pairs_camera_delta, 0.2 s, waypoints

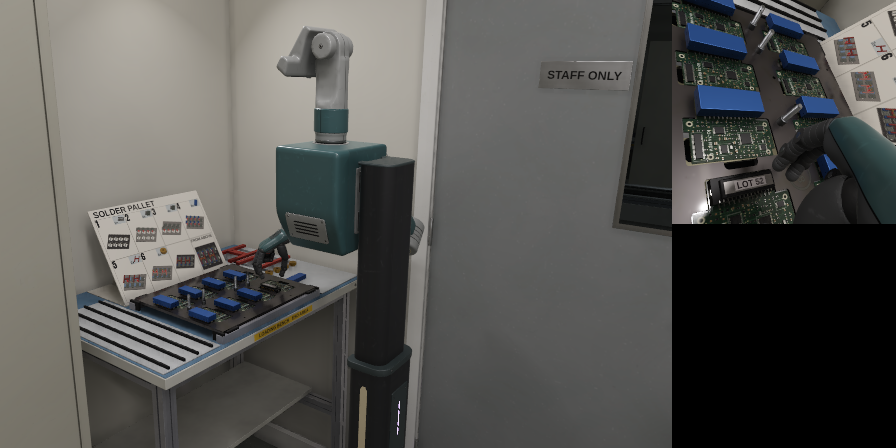R -199 152 1751, -3 97 25, -97 4 -26, 46, tips 15 17 125, 24 77 126, 7 77 126, -10 41 65, -22 40 59. Base. Camera 669, 2 -97 -26

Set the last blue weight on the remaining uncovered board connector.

position x=+39 y=-5 z=+77 rotation rx=-0.7 ry=+30.3 rz=+7.8 thumb thumb_x=+0 thumb_y=+0 thumb_z=+0 index index_x=+0 index_y=+0 index_z=+0 middle middle_x=+0 middle_y=+0 middle_z=+0 ring ring_x=+0 ring_y=+0 ring_z=+0 little little_x=+0 little_y=+0 little_z=+1 | base forward=+1 left=+0 turn_left=+0.0
